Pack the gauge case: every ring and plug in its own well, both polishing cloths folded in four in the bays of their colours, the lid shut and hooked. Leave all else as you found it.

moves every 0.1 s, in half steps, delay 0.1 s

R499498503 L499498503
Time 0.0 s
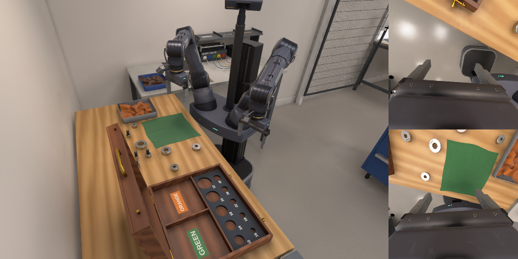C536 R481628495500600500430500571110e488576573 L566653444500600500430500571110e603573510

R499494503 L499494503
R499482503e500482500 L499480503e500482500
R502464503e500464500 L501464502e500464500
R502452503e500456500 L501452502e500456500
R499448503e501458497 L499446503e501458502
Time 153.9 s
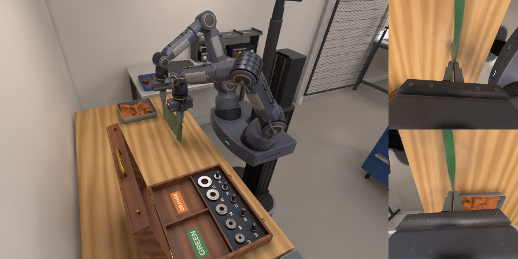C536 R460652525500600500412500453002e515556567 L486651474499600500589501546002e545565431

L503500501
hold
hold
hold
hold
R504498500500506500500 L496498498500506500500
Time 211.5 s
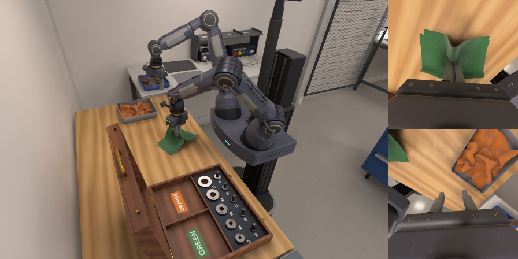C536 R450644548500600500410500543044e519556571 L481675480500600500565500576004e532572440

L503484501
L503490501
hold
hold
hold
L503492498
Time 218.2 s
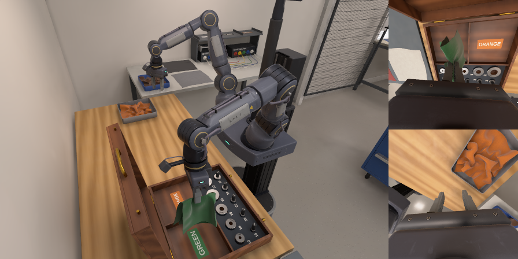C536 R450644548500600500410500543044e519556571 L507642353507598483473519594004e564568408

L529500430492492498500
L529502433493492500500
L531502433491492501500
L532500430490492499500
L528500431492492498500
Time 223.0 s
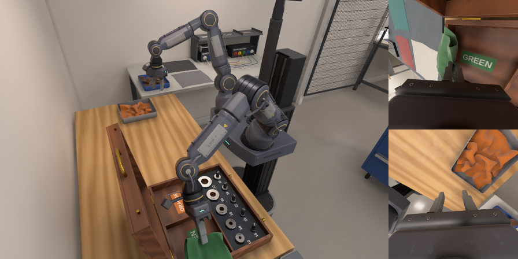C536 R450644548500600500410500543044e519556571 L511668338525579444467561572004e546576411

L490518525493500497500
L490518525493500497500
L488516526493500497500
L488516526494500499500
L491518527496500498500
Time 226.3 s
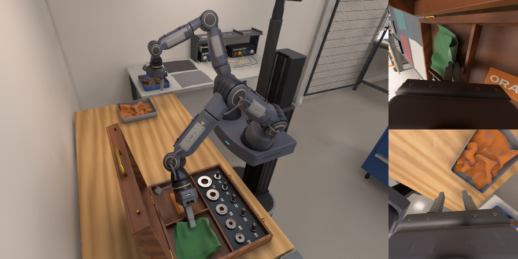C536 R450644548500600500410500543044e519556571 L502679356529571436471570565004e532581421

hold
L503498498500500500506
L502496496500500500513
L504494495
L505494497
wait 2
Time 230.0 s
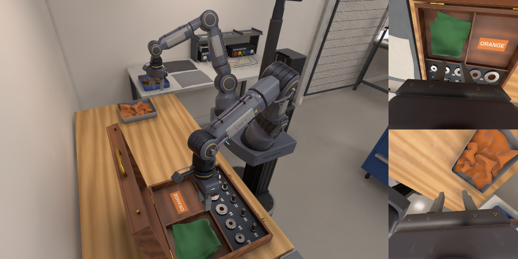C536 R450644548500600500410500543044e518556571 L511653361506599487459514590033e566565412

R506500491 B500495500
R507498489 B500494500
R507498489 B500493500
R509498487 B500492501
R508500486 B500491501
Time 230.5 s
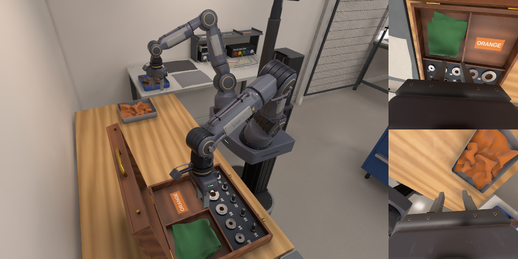C536 R450644548500600500410500543044e517556574 L510653364506599487459514590033e565565415

R508500483 B499491500
R510500482 B499490500
R513498480 B500488500
R511498479 B500487501
R511500479 B500487501
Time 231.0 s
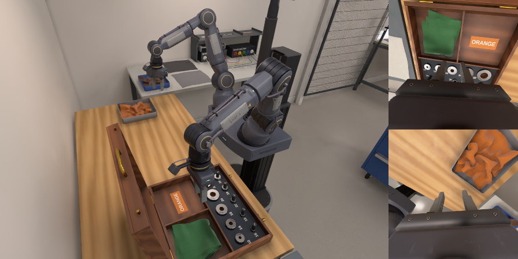C536 R450644548500600500410500543044e516555578 L508653369505599487459514590033e563565419

R514500477 B500487500
R515498474 B500486500
R514498473 B499485501
R514500473 B499484501
R515500474 B500484500
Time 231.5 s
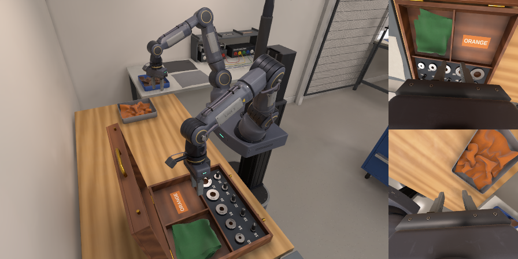C536 R450644547500600500410500543044e512555584 L505653376506599487459514590033e561565426

R515498474 B500485500
R513498471 B500484501
R515498472 B499483501
R515500474 B499483500
R517498471 B500483500
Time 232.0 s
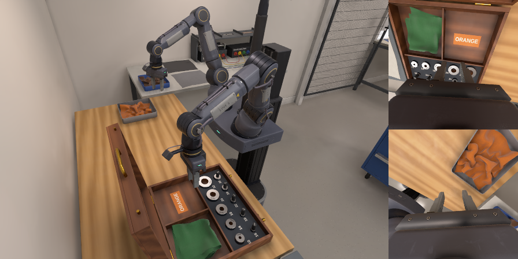C536 R450644548500600500409500543044e507555592 L502653385506599487458514590033e557565436

R514498470 B500483501
R514500470 B500483501
R515500472 B500484500
R515498472 B499484500
R515498472 B499484501
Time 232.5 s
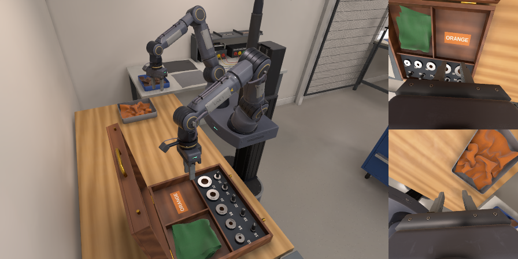C536 R450645547500600500409500542044e503555596 L498653393506599487458514590033e554565443

R515498474 B500485501
R512500474 B500485500
R512500474 B500485500
R514498477 B500485501
R514498477 B499486501
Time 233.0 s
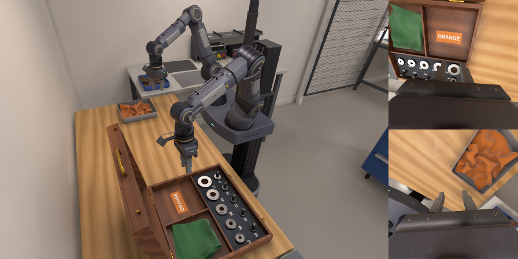C536 R450644547500600500409500542044e497555602 L495653401506599487458514590033e550565452

R512500478 B499487500
R511500479 B500488500
R511498479 B500488501
R510498482 B500489501
R511498484 B500490500
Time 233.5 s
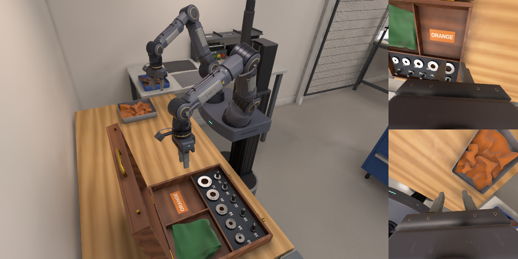C536 R450644547500600500409500542044e493555605 L493653407506599487458514590033e547565459

R508500486 B500491500
R507500489 B500492500
R507498489 B500493500
R505498490 B499494500
R505498492 B499496500
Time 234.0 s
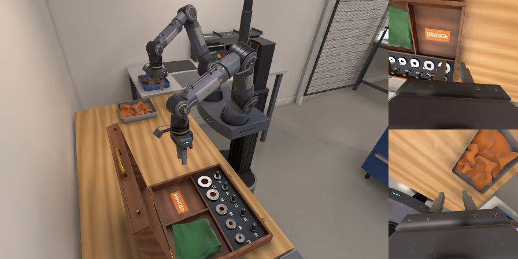C536 R450644547500600500409500542044e490556607 L491653411506599487458514590033e546565462

R507498496 B500497500
R505500497 B500497500
R502500499
hold
hold
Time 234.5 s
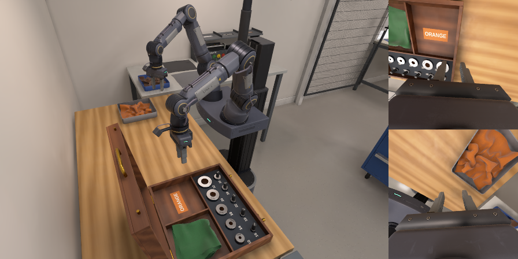C536 R450644547500600500409500542044e490556608 L491653412506599487458514590033e545565464

hold
hold
R498500504500498500500 L497496514500506500500
R494502509500494500503 L490496530502512499500
R490504514500490500500 L483494548503518501500
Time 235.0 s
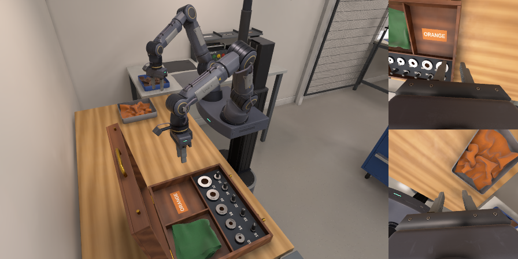C536 R449645548500600500408500540044e489556608 L490652415505599487462514591033e546564464

R485504517498486501500 L475494563503526501503
R481504519498484501500 L473494574503532501500
R481504519498484501497 L472494579504532500500
R479506520500482500500 L468494581504534500500
R480506522500482500493 L469494578504534500496
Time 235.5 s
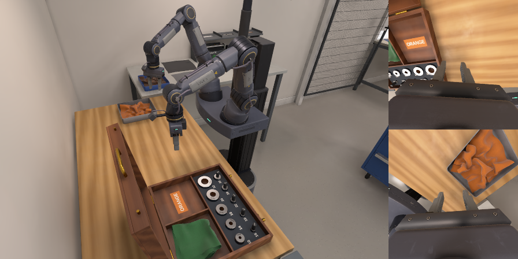C536 R444646552500600499403500526047e488557610 L482651434502599490490511599036e547561469

R479506523497482499500 L469496583504534500500
R479504523498484501500 L469498583504534500500
R478504521500482500500 L468496584504534500506
R479504520500482500497 L469494583506534499500
R479506520498482501500 L468494581506534499500
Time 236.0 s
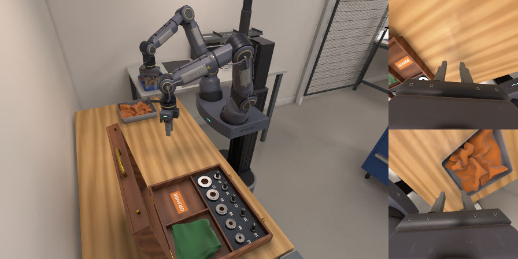C536 R438648557501600498401501510037e487557611 L474651455500600493519507598031e545560472

R479506520498482501500 L469496578504534500500
R480506517498482501500 L468496581504534500500
R482506516498484501500 L472496579504534500503
R482506521500484500500 L470496580504534500500
R480506522500482500497 L468496584504534500500
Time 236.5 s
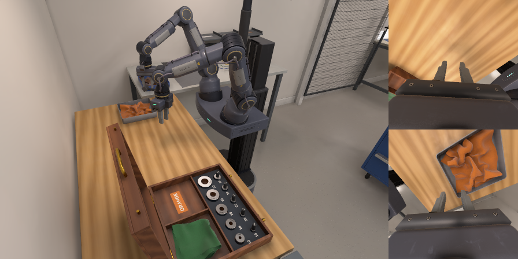C536 R432650563501600497400501492037e484559613 L464650479500600498553502585034e537562475

R480504522500482500507 L462502587504532500496
R481504519498484501500 L460508586504530502500
R481504519498482501500 L460512586504526502500
R479504520500482500504 L459514589504524502506
R479506520500482500500 L461516588502522503500
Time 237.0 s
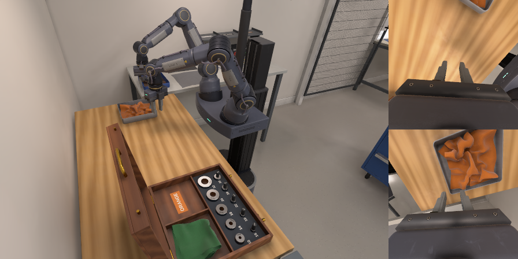C536 R425652569501600496403500475034e481561615 L453652503499600501574500567030e523566481

R481508519498482501500 L464516589502522503500
R482512516498482501500 L464516589504522502500
R483520515498484501500 L460518586503522501500
R489532509500488500500 L459518585501522502500
R494542501500492500500 L461520581502522503500
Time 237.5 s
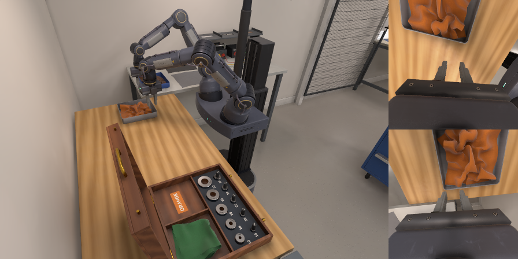C536 R420657573502600495408500460031e477564616 L441657528499600503587500550030e509574492

R500542496 L470530566502518503500
R506536494 L478538547501512502500
R506522494 L488532526
R504512495 L497526514
R503504498 L500512504
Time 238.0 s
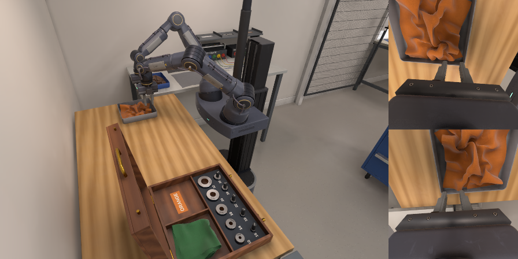C536 R420666572502600495409500459031e473566614 L435666540498600504591500541030e500581500

hold
L502500499
hold
hold
hold
R503500498500500500503 L503500498501500502503
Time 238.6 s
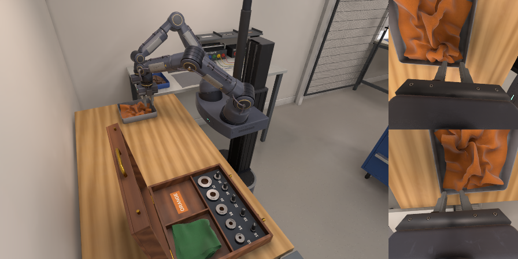C536 R420666572502600495409500459031e473566614 L435667540498600504591500541030e500581500

R503504498 L503504498
R506508499 L504506500500500500497
R507510500501500502494 L506508501
R506510499 L506510501
R506508499501500502493 L506510499500500500494
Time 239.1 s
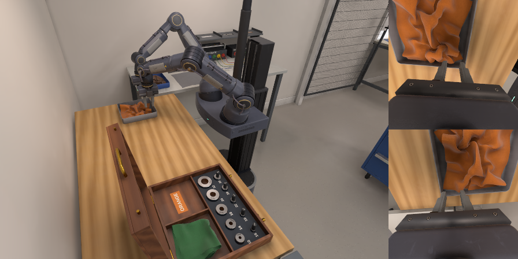C536 R421668572502600495409500459034e473567614 L436669540497600504591501541027e500581500

R504508500 L506508499
R504508500 L504508500
R504508500 L504510500499500498500
R504508500 L504510500
R506510499 L504508500
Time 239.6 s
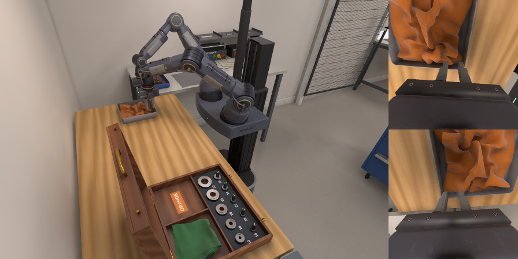C536 R422671572501600496409500459027e472567614 L437672540499600504591500541025e499582500

R505510497502500499500 L504508500
R503510498 L504508500
R503510498 L503510501
R504510500 L503510501
R503508498 L503508501
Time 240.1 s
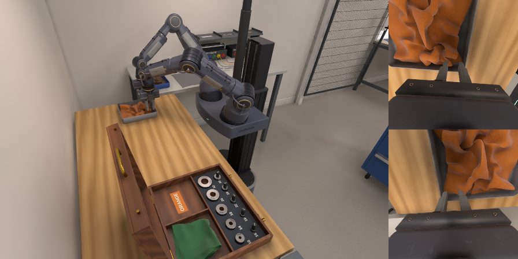C536 R422674571502600497409500459027e470568613 L437675540499600504591500541025e499583500

R502508499501500502500 L503508498
R503510501 L503510498498500501500
R504510500 L502510499
R503508498 L503508501
R502508499 L502508499
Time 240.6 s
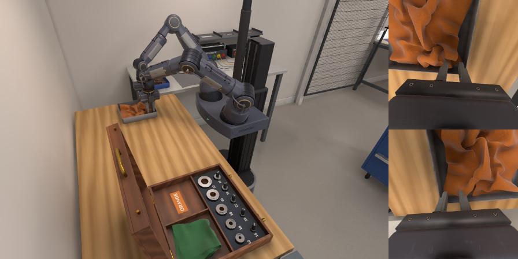C536 R422678571501600497409500459027e469569612 L437678540498600503591500541025e498584501

R502510499 L502508499
R503510501 L502508499
R502508499 L502510499
R500508500 L503510498
R500510500 L503510498
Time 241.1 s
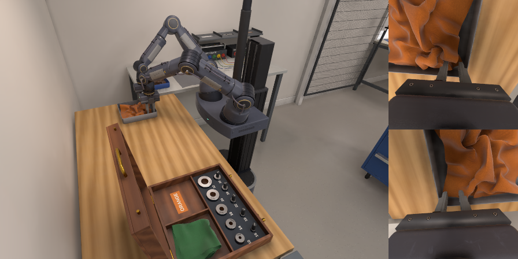C536 R422681571501600497409500459027e467571611 L437681540498600503591500541025e497586501

R503510501 L504510500
R504510500 L503510501
R503508498 L502508499
R502508499 L503508498
R503504501 L503504498500500500497
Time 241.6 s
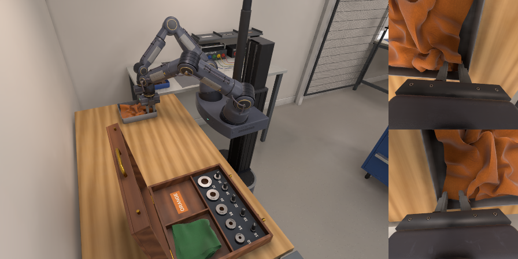C536 R422684571501600497409500459027e466572611 L437684540498600503591500541025e496587501

L502500499500500500496
L502500499500500500509
Le497506492
hold
hold
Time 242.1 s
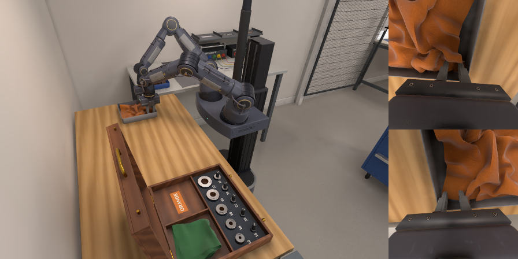C536 R422684572501600497409500459027e466572611 L437684540498600503591500542024e496588500

L503498501
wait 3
R502500499 L503500501
R502502499 L503502501
R502504499 L502504499
R503504498 L503506498
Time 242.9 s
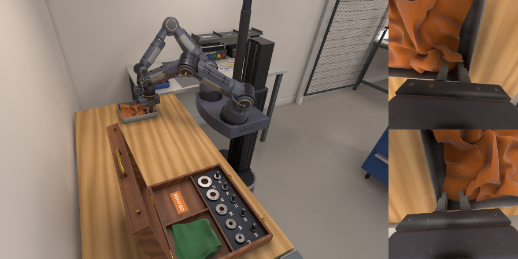C536 R422685571501600497409500459027e465572611 L437685540498600503591500541024e495588500

R503504498500500500497 L503506498
R503506498500500500496 L503506498
R502506499500500500509
R502504499
hold
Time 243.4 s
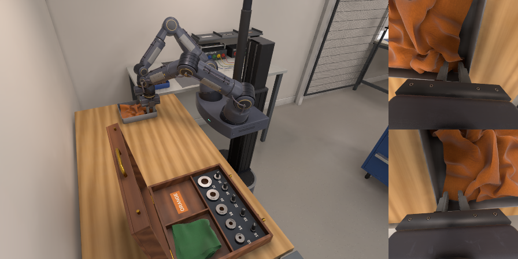C536 R422685571501600497409500459023e465573610 L437685540498600503591501541024e495588500

hold
hold
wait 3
R504504500500500500496 L502506499502500499496
hold
R503504501500500500496 L503504498500500500500
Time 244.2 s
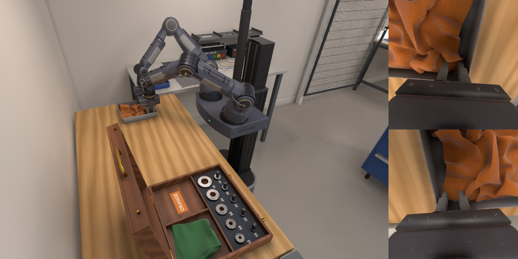C536 R422685571501600497409500459026e465573610 L437685540498600503591500541024e495588500

hold
R503504501500500500495 L504504500500500500495
hold
L504506500
hold
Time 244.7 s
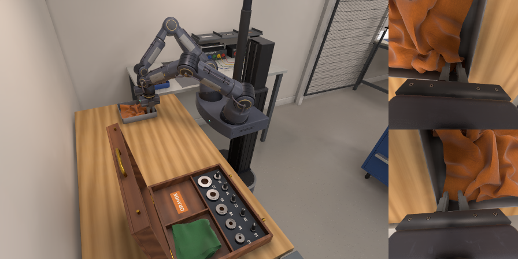C536 R422685571501600497409500459017e465572610 L437685540498600503591501542016e495588500

R503502501499500498495 L504504500500500500496
R503504501
hold
hold
R503504501500500500496 L504506500502500499497
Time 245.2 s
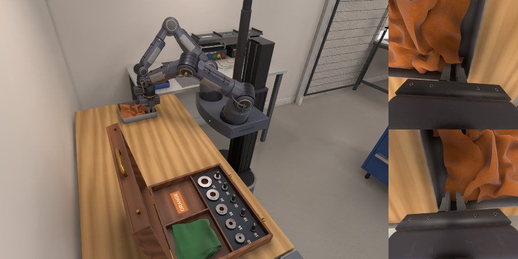C536 R422685571502600497409500459013e465573611 L437685540498600503591501542012e495588500

hold
R503504498500500500497 L504506500499500498497
hold
L504506500
R503504501
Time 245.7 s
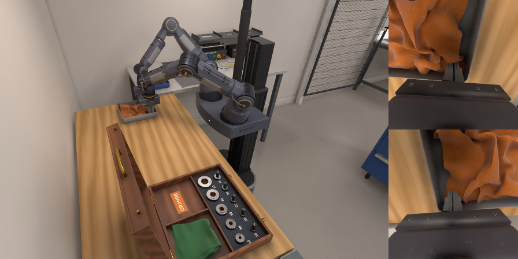C536 R422685571501600497409500459001e465573610 L437685540498600503591501542002e495588501

hold
L504504500
hold
L503506498502500499495
hold
L503504498500500500500
hold
L504506500
hold
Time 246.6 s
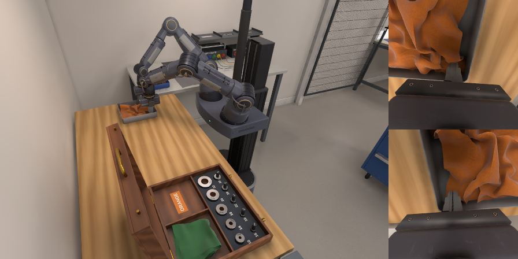C536 R422685571501600497409500459001e465573611 L437685540498600503591501542000e495588500

hold
hold
L504504500
hold
hold
L503506498
hold
hold
hold
L504504500
hold
hold
L503506498
hold
hold
hold
L504504500
hold
hold
L503506498
hold
hold
L503504498
hold
hold
L503506498
hold
hold
hold
L504504500
hold
hold
L503506498
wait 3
L503504498
hold
hold
L504506500
hold
hold
L503504498
hold
hold
L502496499
L502492499
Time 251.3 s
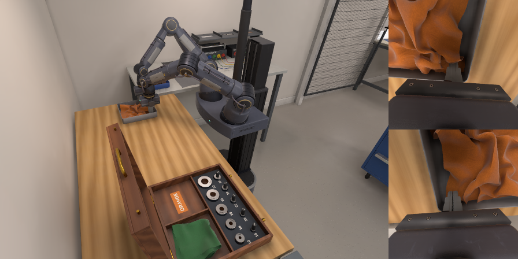C536 R422685571501600497409500459001e465573611 L437685540498600503591500541000e495588500

L502484499
L500476500500500500517
L499470498
L498472497500500500531
L498476497
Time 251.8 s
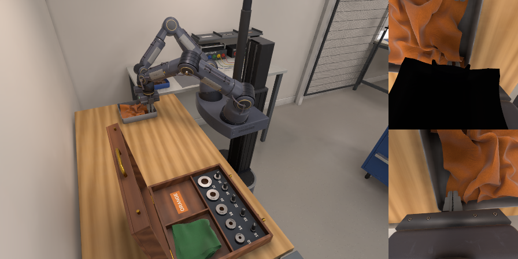C536 R422685571501600497409500459001e465573611 L436679540499600503591500541015e496586500

L499482498500500500514
L501486497
L501490497
hold
hold
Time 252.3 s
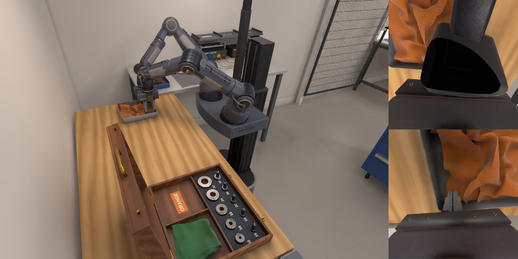C536 R422685571501600497409500459001e465573611 L436676539499600503591500541036e498585500

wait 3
L502502499
L503506501
L501514502
L501520502500500500503
L500522500
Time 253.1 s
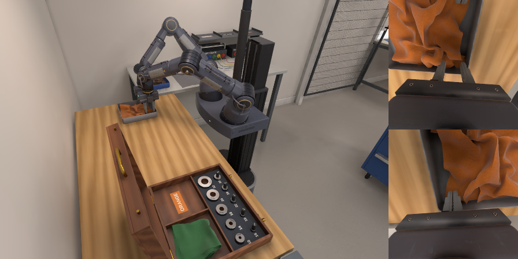C536 R422685571501600497409500459001e465573611 L436679540499600503591500541036e497586500

L502522499501500502497
L503520501
L504518502500500500500
L503512501
L500506500
